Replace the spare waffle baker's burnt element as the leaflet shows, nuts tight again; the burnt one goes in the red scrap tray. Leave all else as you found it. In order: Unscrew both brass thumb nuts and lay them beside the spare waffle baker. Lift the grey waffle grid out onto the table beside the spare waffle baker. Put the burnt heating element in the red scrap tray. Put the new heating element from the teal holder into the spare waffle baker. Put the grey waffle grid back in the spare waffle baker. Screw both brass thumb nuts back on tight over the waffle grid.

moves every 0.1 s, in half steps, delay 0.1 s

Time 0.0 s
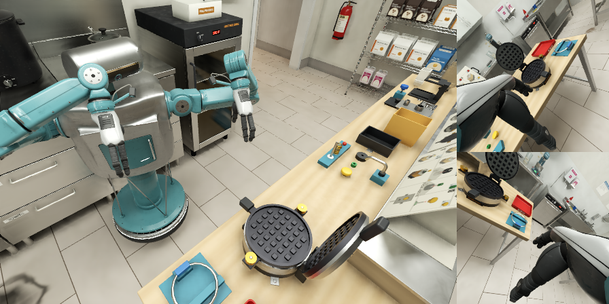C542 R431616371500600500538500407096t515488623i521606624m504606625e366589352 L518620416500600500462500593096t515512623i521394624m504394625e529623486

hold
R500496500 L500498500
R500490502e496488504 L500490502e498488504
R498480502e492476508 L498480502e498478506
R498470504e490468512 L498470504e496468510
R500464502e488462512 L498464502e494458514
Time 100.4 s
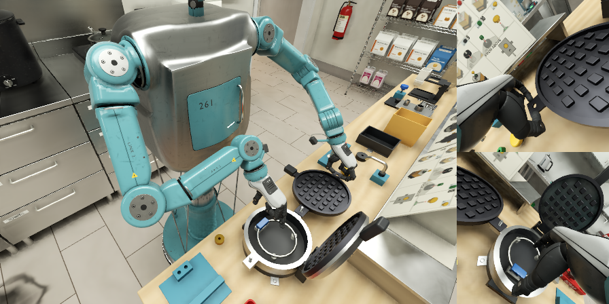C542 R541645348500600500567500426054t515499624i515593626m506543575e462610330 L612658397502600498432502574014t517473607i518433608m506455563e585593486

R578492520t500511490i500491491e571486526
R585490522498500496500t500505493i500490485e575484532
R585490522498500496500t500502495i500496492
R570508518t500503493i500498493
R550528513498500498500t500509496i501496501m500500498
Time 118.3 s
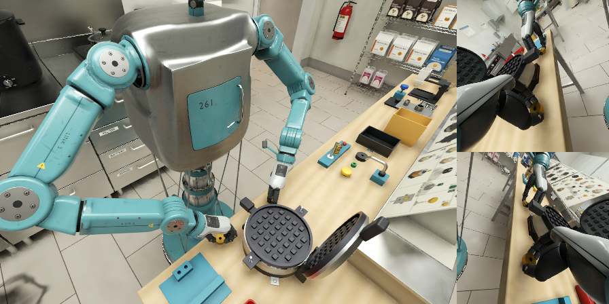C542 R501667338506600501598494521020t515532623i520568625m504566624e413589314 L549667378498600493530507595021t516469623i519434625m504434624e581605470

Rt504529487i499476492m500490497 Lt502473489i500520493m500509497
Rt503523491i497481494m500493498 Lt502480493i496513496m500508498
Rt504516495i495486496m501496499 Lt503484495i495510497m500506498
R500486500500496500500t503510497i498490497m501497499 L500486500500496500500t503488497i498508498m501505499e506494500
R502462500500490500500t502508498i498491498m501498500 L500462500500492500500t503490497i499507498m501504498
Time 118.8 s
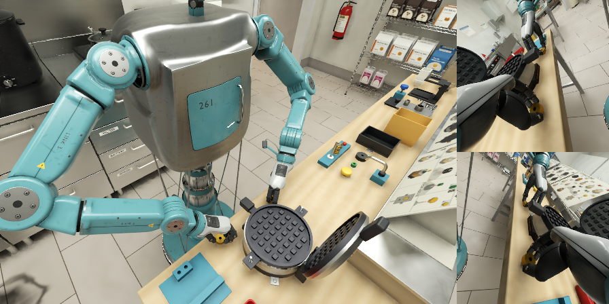C542 R501667338506600501597494521021t515531624i522568625m504566625e413588313 L549667378498600493530507595021t515470624i521435625m503433625e582604470

R502440498500484500500i499490498 L500442500500486500500m501504499
R502424498500478500500t501513496i499488497m500498499 L500432498500484500500t502487496i499508497
R506426494500468500500t502518494i499485496m500496498 L504432494500476500500t502481494i499512496m501506498
R512438486500456500500t502520493i499484495m500495498 L510438488500464500500t502475491i499517494m501508497
R517448478500446502500t503522492i499482494m501494498 L512444482500456500500t503470488i499520493m501510496
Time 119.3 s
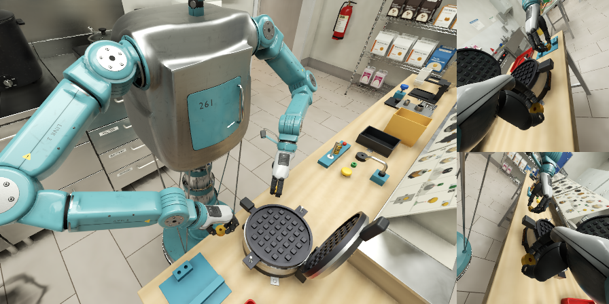C542 R502650336506600502591494542022t515530624i521567625m504565624e415576307 L549651377499600493513507599022t516470624i522435625m504433625e581604471

R523460471500434502500t503523492 L517456476500444500500
R531472469502422502500 L525468467500432500500m500511496
R537482465502414500500 L531478461500422500500t503472489i498518494
R541486461502406500500 L535486453500412498500t503475490i497516494m500510496e438550411
R543488457502400500500t503521492i498483494m500495498 L537492449500406498500t503477492i498515495m501509497
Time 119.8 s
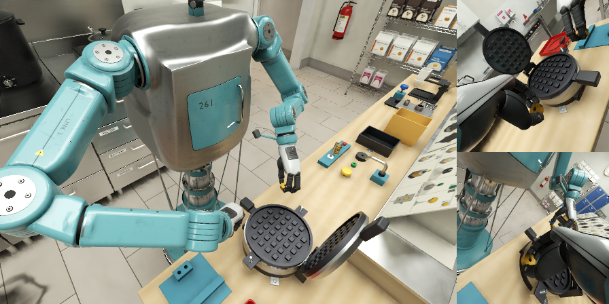C542 R510642328503600505544494589021t515530624i522567625m504565624e437576302 L556642370503600493455507589020t515470624i523436625m504434625e570616457

R545488455500400500500e652496510 L539490449500406498500t503479493i498514496m501508497
R543494459498400502500 L537494453502408498500t503480493i499513496
R539504461498402502500 L533504459502410498500t502481494m501507497
R531514469498412502500t503524491i500482494m501495498 L525514467500420498500t502482494i499512496e446492413
R522520481498430502500t503525491i500481494m501494498 L516524480500438498500t501483495e461490439
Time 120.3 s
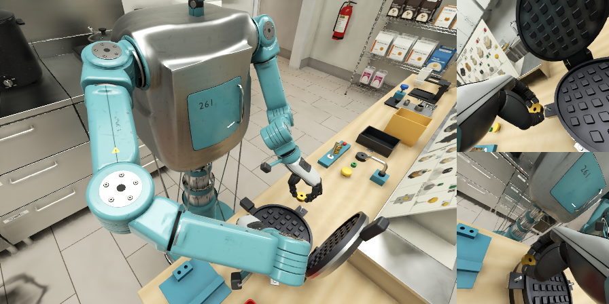C542 R521641318498600507457492590021t516530624i520567625m504565624e474575310 L565641358506600498403507524021t516470624i521435625m504434624e553619430

R512520492496452502500 L508522490500458498500m500506498
R504512496m500494498 L502512496t502481494
R500504498498494500500
Rt503523492i498482494m500495498
L500500500500500500500
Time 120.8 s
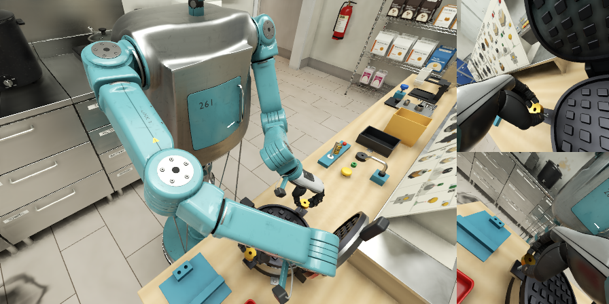C542 R523644316495600506433493574021t515530624i522567625m504565624e481576315 L567644356508600500400508499021t516471624i521436625m504434624e549618425

R502502498t503521493i498483495 Lt502479493i499512496m501507497
R506506496 L500504498
R508508498 L500506498
R504508500i500483495 L500506500
R500506500 L498504500
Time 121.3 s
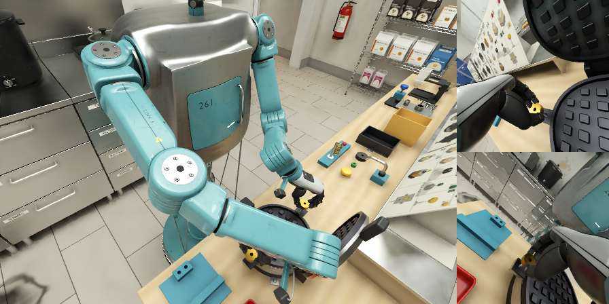C542 R524645315495600505433493574021t516530624i520567625m504565624e483576317 L567645356508600500400508499021t516471624i521436625m504434624e549618425

R498504498 L498504498t502478493i499513496
R500504498 L498504498
R502504500t503520494i499484495m500496499 L502504500m500508498
R502506502 L502504502
R500506504 L500504504
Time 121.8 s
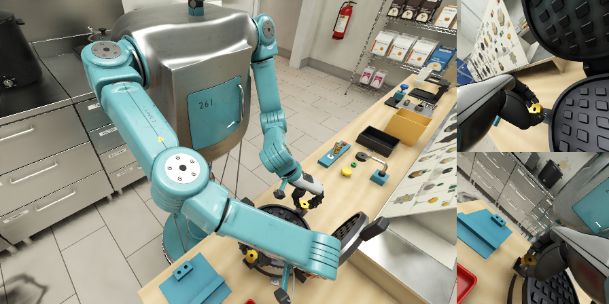C542 R524646315495600505433493574021t516530624i522567625m504565624e484577318 L567646356508600500400508499021t515470624i521435625m504434624e548618425

R500508504 L500508504t502480493m501508497
R500512502t502519494i498485495m501497499 L500510500
R500510498 L500514500t502482494i499512496
R500508498t502518494i499486495 L500518500t502481494
R502508498 L500522502t502479493i499513496
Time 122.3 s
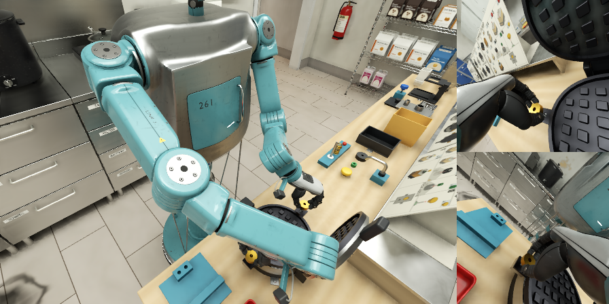C542 R524648316495600505433493574022t516529624i521567625m504565624e484578318 L567646356508600499400508499021t515470624i521436625m504434624e548619425

R502508498 L498524502t503476492i499515495m501509497
R500508498t502521493i499484495 L498524504t503475491i499516495
Rt503523491i499482494m500495498 Lt502473490i499517494m500509498
Rt503524491
Rm500494498 Lt502474490
